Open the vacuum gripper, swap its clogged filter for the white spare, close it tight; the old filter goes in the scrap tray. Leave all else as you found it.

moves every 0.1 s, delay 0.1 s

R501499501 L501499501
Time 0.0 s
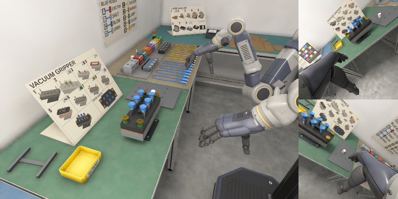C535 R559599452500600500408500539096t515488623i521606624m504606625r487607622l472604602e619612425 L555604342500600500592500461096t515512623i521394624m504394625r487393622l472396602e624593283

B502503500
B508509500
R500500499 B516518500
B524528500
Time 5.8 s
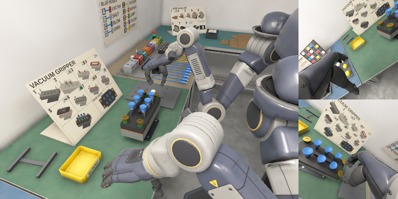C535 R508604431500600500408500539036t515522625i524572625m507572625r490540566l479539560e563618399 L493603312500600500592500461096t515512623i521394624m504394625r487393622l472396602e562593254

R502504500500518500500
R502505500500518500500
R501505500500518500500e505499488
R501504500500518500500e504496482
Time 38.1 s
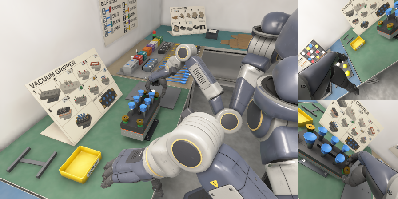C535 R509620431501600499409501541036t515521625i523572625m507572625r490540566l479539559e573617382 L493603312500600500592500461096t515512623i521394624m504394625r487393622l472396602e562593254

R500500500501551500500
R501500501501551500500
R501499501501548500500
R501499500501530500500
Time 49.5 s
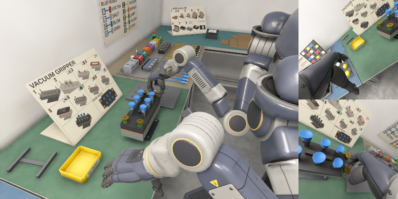C535 R508620432501600500415501553019t516529624i524563625m506563625r490540562l479539556e575614377 L493603312500600500592500461096t515512623i521394624m504394625r487393622l472396602e562593254

R501498500500449501500r500500497l500500498
R501497501499460501500l500500498
R501497501499481501500r500501497l500501498
hold
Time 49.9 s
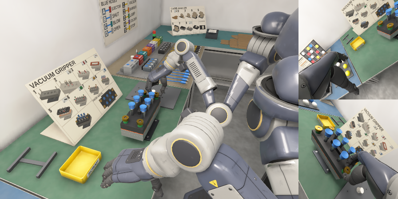C535 R509620431500600501401500485018t516530624i523563625m505562625r490540559l479539554e564613387 L493603312500600500592500461096t515512623i521394624m504394625r487393622l472396602e562593254

hold
Rt499513496i499493498m500494498l500501499
Rt499504499i500498499m500498499l501500500
R501498500500500500500t500499500i500501500m500501500r500500501l500499501
Rt500498500i500502500m500502500l500499501
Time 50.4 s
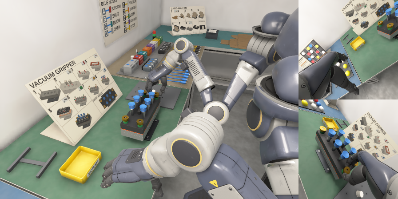C535 R509620431500600500402500481020t517529624i524564625m505563625r490541557l479541552e563613387 L493603312500600500592500461096t515512623i521394624m504394625r487393622l472396602e562593254

Rt500497500i500503500m500503500
Rt500497500i500504500m500504500
R501500501t499495500i500505500m500507500r500500502l500500502
Ri500504500m501505500r500498503l501498503
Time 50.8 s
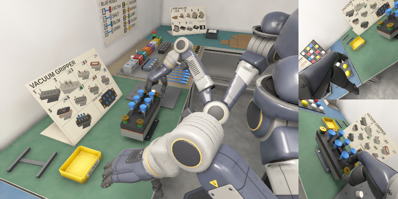C535 R508619431500600500402500481028t517525624i524568625m505567625r490541558l479540553e563613387 L493603312500600500592500461096t515512623i521394624m504394625r487393622l472396602e562593254

Rt499497500m501503500r500499505l500499505
Rt499499500i500502500m501501500r500500504
R501500500500503500500r500501503l500501503
R501500500500522500500r500500502e513501485
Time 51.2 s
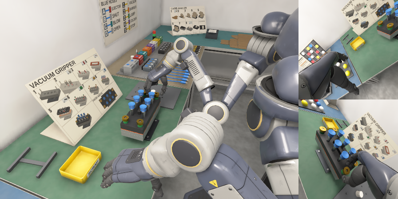C535 R508619432500600500402500482035t516522624i524572625m506571625r490540563l478539558e563613387 L493604312500600500592500461096t515512623i521394624m504394625r487393622l472396602e562593254

R502500500500541500500r500500502
R502500500500549500500l500500501
R502500500500552500500
R501500500500552500500e517493478
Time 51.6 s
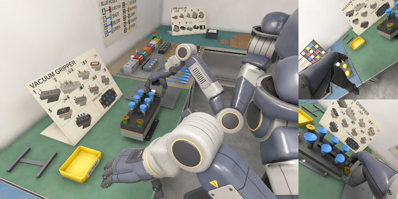C535 R508620431501600500409501541036t515522624i524572625m507572625r491540566l479539559e572614379 L493603312500600500592500461096t515512623i521394624m504394625r487393622l472396602e562593253

R500500501501551500500
R500500500501551500500
R501499500501548500500
R501499501501530500500
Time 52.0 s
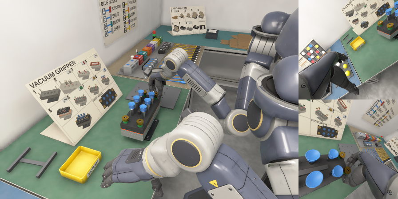C535 R508620431500600499464501593036t515522624i524572625m507572625r490540566l479539560e575610371 L493604312500600500592500461096t515512623i521394624m504394625r487393622l472396602e562593254

R501499501501510500500
hold
hold
Rt500504500i500498500m500496500
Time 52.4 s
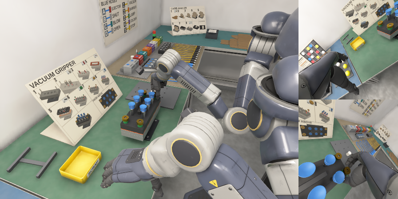C535 R508620432500600501481499598036t515522624i524572625m507572625r490540566l479539560e572607371 L493603312500600500592500461096t515512623i521394624m504394625r487393622l472396602e562593254

Rt500505500i500497500
Ri500497500m500495500
Rt500504500i500497500m500495500
Rt500504500i500497500m500495500
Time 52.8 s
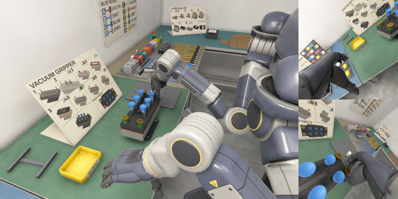C535 R508620432500600501481499598027t515526624i524569625m507567625r490540566l479539560e572607371 L493604312500600500592500461096t515512623i521394624m504394625r487393622l472396602e562593254

Rt500504500i500497500m500495500
R501500500500497500500t499499500i500497501m500501500
R501500500499479500500i500497501
R501500500499459500500i500496500e512512503
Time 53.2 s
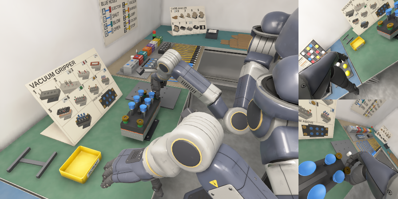C535 R508620431501600500474500597023t515527625i524566626m507566626r490540566l479539560e573607371 L493604312500600500592500461096t515512623i521394624m504394625r487393622l472396602e562593254

R502499501500450500500i500494500
R502498501500449501500i500494500
R502498501500449501500t501506499i500497499m500497499
R502499501500449500500t501513497i499494497m499494498r500501498l500500498
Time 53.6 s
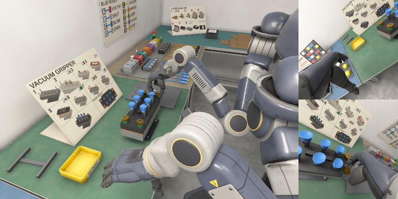C535 R508620431500600500416500554022t515527624i524562627m507566625r490540566l479539560e575613374 L493603312500600500592500461096t515512623i521394624m504394625r487393622l472396602e562593253

R502499501500449500500t502520494i498491496m499491497r500500497l501500497
R501498501499452501500i498490496e468492525
R501498501499470501500t500519494i498490497m500492497r500500497l501501497
Rt499519494r500500497
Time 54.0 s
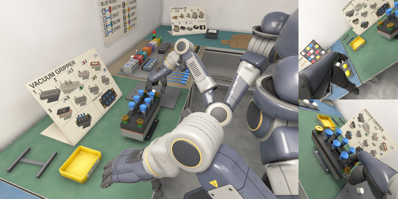C535 R509620431500600501401500485018t517529624i524561625m506563625r491540563l479539557e564612384 L493603312500600500592500461096t515512623i521394624m504394625r487393622l472396602e562593254

R501498501l500500498
Rt498519494r499500497l500500498
hold
Rr500501497l500501498
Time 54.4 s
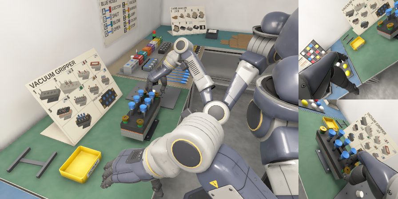C535 R509619431500600500402500481018t516530624i524562625m506563625r490540559l479540554e563612386 L493604312500600500592500461096t515512623i521394624m504394625r487393622l472396602e562593254

Rt499514496i499492498m500494498
R501498501500500500500t499505499i500497499m500498499r500500501l501500500
Rt500499500i500501500m500501500l500499501
Rt500498500i500502500m500502500
R501499501t500497500i499503500m500503500
Rt500497500i499504500m500504500
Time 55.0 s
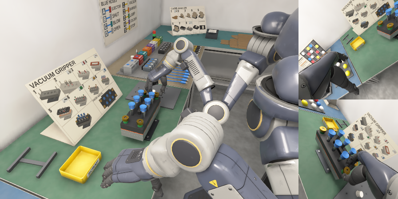C535 R508619431500600500402500481022t517527625i524563626m506565625r490540559l479540553e563612386 L493603312500600500592500461096t515512623i521394624m504394625r487393622l472396602e562593254

Rt499494500i500508500m500506500r500500502l500500502
Rt499496500m500505500r500500504l501499503
Rl501498503
Rr500501503l501499503
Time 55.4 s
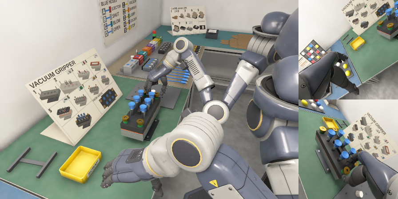C535 R508619432500600500402500481034t516522625i524571626m506571625r490540561l479539555e562611386 L493604312500600500592500461096t515512623i521394624m504394625r487393622l472396602e562593254

R501500500500503500500t499500500r500500502l500500502
R501500500500521500500r500500502
R502500500500541500500r500500502l500501501
R502500500500550500500e530502472
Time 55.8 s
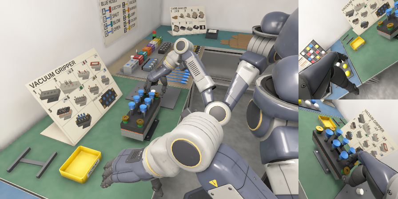C535 R508619432500600500400500495035t515522624i524572626m506572625r490540565l479538558e565612384 L493604312500600500592500461096t515512623i521394624m504394625r487393622l472396602e562593254

R502500500500552500500r500500501l500500501
R501500500501551500500l500500501
R500500501501551500500
R500500501501551500500
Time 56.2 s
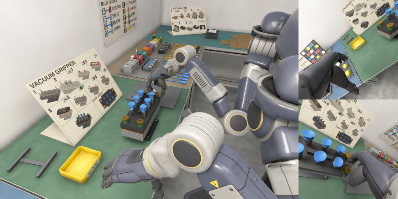C535 R508620431501600500425501566035t515522624i524572626m506572625r490541566l479539559e576612373 L493603312500600500592500461096t515512623i521394624m504394625r487393622l472396602e562593254

R501500501501548500500
R501499501501530500500
R501499501501510500500
hold
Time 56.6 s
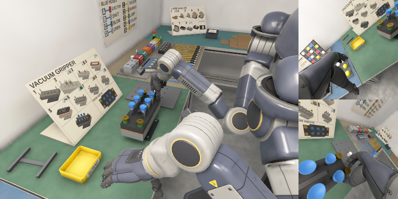C535 R508620432500600500480500598035t515522624i524572626m506572625r490541566l479539560e572607370 L493604312500600500592500461096t515512623i521394624m504394625r487393622l472396602e562593254

hold
Rt500505500i500494500m500496500
Rm500495500
Rt500505500i500493500m500495500
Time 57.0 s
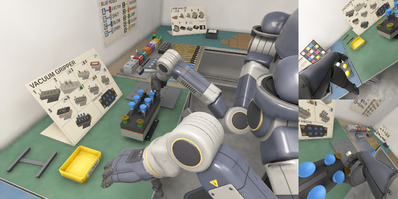C535 R508620432500600501481499598033t515523625i524571626m506571625r490541566l479539560e572607370 L493603312500600500592500461096t515512623i521394624m504394625r487393622l472396602e562593254

Rt500505500i500493500m500495500
Rt500505500i500493500m500495500
Rt500499500i500493499m500495500
R501499500499497500500t500504499i499496499m500499500
